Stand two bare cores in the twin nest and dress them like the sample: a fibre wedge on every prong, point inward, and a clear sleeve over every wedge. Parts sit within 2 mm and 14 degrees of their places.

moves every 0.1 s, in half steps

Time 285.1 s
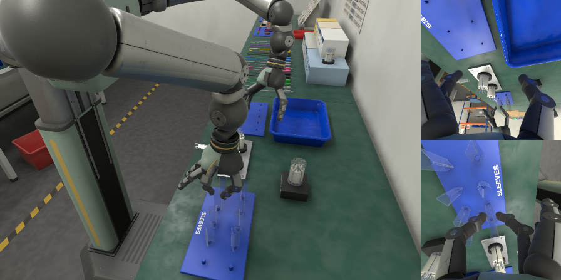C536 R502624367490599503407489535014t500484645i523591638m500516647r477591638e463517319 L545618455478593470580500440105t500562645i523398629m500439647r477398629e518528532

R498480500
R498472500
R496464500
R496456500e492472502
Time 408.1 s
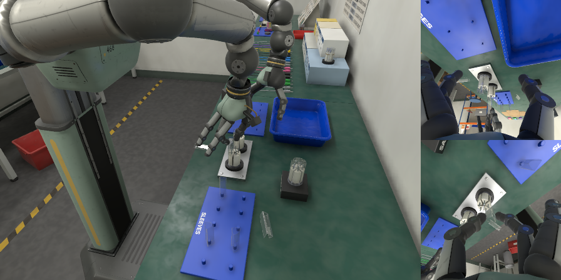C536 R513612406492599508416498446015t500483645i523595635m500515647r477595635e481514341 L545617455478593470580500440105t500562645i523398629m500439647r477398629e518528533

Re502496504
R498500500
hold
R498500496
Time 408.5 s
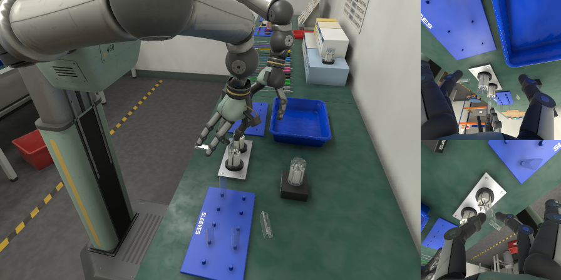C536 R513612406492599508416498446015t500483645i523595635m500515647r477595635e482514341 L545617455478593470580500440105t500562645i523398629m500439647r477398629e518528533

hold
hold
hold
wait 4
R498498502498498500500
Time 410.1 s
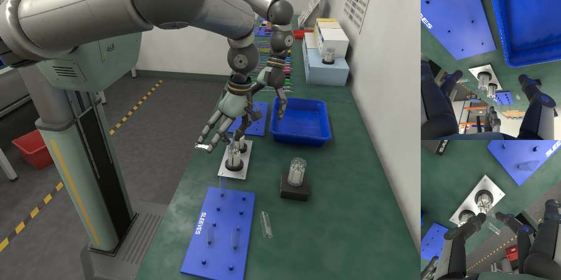C536 R514613408491600497417490445015t500483645i523595635m500515647r477595635e486512350 L545617455478593470580500440105t500562645i523398629m500439647r477398629e518528533

R496502502492500500500
R496502502494500500500e507486528
R496504502496500500500
R498502500
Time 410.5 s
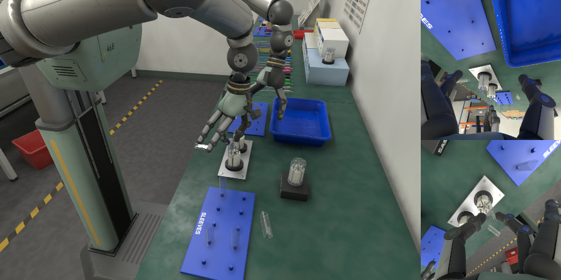C536 R513614409490599492417488446015t500483645i523595635m500515647r477595635e487509356 L545617455478593470580500440105t500562645i523398629m500439647r477398629e518528533

hold
hold
hold
hold
hold
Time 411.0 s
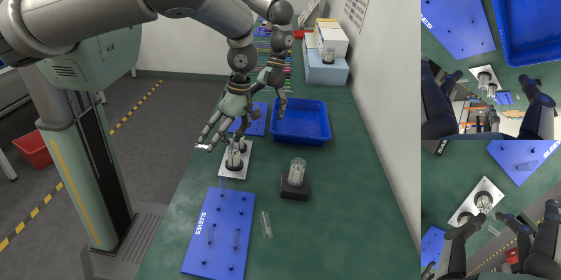C536 R513614408490599493417488446015t500483645i523595635m500515647r477595635e487509356 L545617455478593470580500440105t500562645i523398629m500439647r477398629e518527533

hold
hold
hold
hold
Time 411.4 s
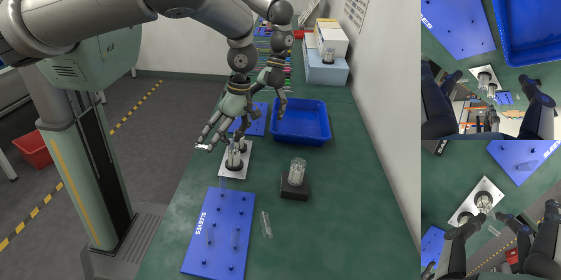C536 R513614408490599493417488446015t500483645i523595635m500515647r477595635e487509356 L545617455478593470580500440105t500562645i523398629m500439647r477398629e518527533

hold
hold
hold
hold
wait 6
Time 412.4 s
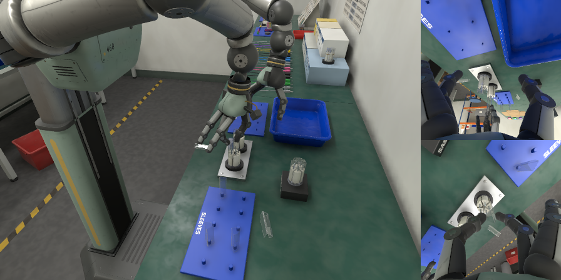C536 R513614408490599493417488446015t500483645i523595635m500515647r477595635e487509356 L545617455478593470580500440105t500562645i523398629m500439647r477398629e518527533

hold
hold
hold
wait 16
R498502500
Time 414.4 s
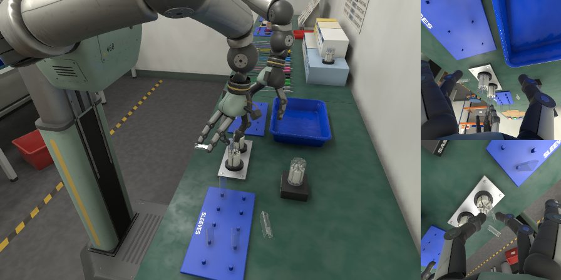C536 R513614408490599493417488446015t500483645i523595635m500515647r477595635e487509356 L545617455478593470580500440105t500562645i523398629m500439647r477398629e518527533

R498506500
R498508500
R498508498498500500500
R498508498
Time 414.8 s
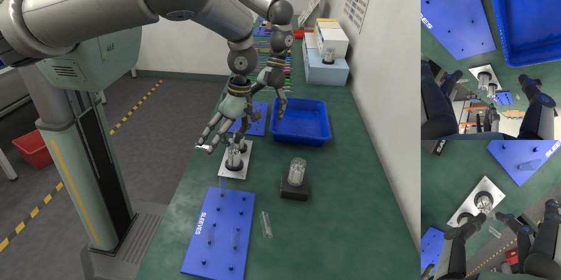C536 R514616409490599492417487446015t500483645i523595635m500515647r477595635e488510356 L545617455478593470580500440105t500562645i523398629m500439647r477398629e518527533

R498506498
R498504498
hold
hold
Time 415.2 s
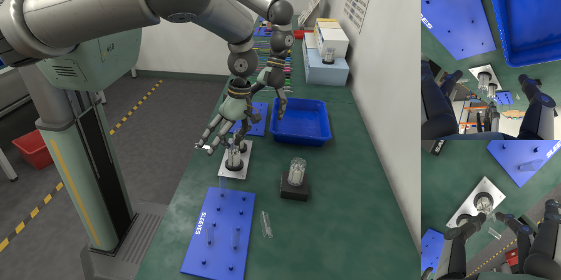C536 R514617408490599492417487446015t500483645i523595635m500515647r477595635e488511357 L545617455478593470580500440105t500562645i523398629m500439647r477398629e518527533

hold
hold
hold
hold
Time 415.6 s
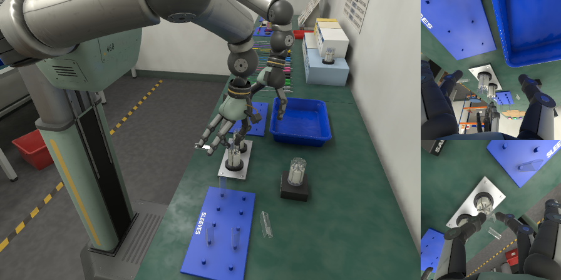C536 R514617408490599492417487446015t500483645i523595635m500515647r477595635e488511357 L545617455478593470580500440105t500562645i523398629m500439647r477398629e518527533

hold
hold
hold
Rt500501500m500497499
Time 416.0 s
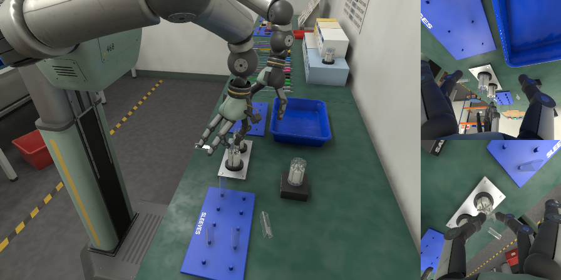C536 R514617408490599492417487446015t500483645i523595635m500515647r477595635e488511357 L545617455478593470580500440105t500562645i523398629m500439647r477398629e518527533

Rm500499500
Rt500499500m500501500
hold
Rt500499500m500501500
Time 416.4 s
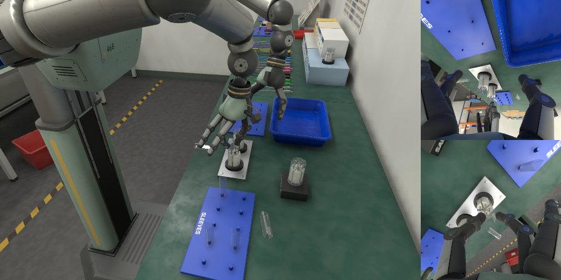C536 R514617408490599492417487446017t500482645i523595635m500516647r477595635e488511357 L545617455478593470580500440105t500562645i523398629m500439647r477398629e518527533

Rt500498500m500501500
Rt500496500m500504500
Ri500501499r500501499
Rt500498500i500504497r500504497
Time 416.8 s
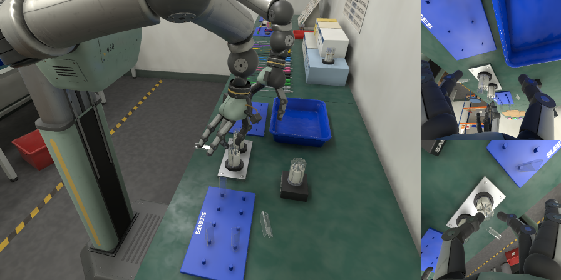C536 R514617408490599492417487446023t500478645i523596635m500520647r477595635e488511357 L545617455478593470580500440105t500562645i523398629m500439647r477398629e518527533

Ri500505496r500506496
Ri500505496
Ri500504497r500504497
hold
hold
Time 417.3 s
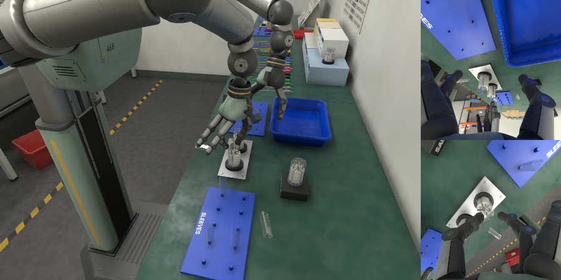C536 R514617408490599492417487446024t500478645i523602630m500520647r477602630e488511357 L545617455478593470580500440105t500562645i523398629m500439647r477398629e518527533

R498494500e500492504
R498488498
R496482498
R496480498
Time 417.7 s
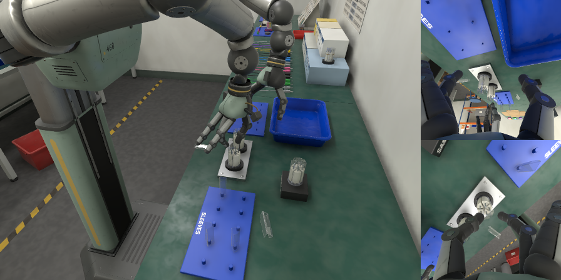C536 R514615408490599492417487446024t500478645i523602630m500520647r477602630e488509357 L545617455478593470580500440105t500562645i523398629m500439647r477398629e518527533

R498478498
R498480500
R496486500
hold
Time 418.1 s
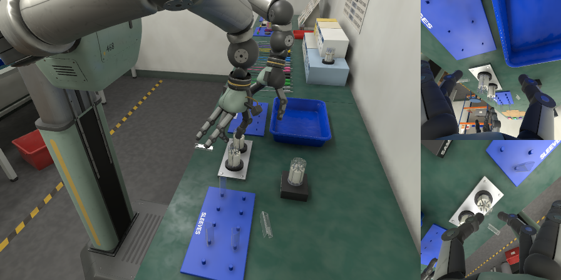C536 R514611408490599492417487446024t500478645i523602630m500520647r477602630e487507356 L545617455478593470580500440105t500562645i523398629m500439647r477398629e518527533

hold
hold
hold
R496500492500492500500t500497500m500503500
R491498484500484500500
